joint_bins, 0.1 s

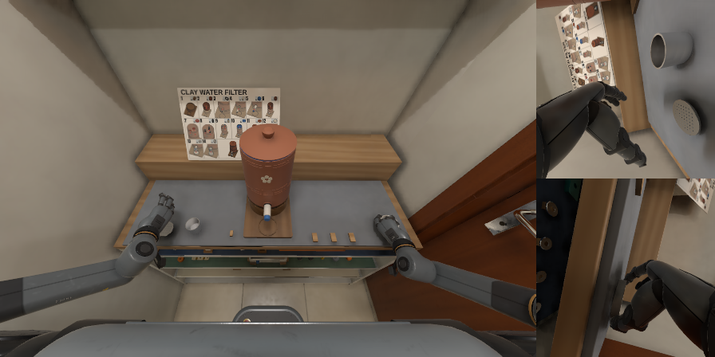R joints 3 74 -63 77 -80 -45 103, 465 -511 32, 58 -67 -46, 79 61 12, 43, tips 17 8 124, 27 89 125, 6 45 64, -14 43 56. L joints 4 86 -65 112 -51 -57 75, 456 417 130, 51 70 -50, -84 52 -12, 96, tips 17 13 122, 29 -106 123, 6 -107 124, -18 -106 121. Torso joints 774. Base. Head 0 50. Camera 127 0 725, 64 0 -77, 0 -100 0

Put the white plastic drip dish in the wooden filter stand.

129 129 126 128 129 127 128 73 128 128 128 128 128 128 128 128 128 128 128 128 128 127 128 127 127 128 128 255 128 128 128 128 128 128 128 128 128 128 128 128 130 128 128 128 128 128
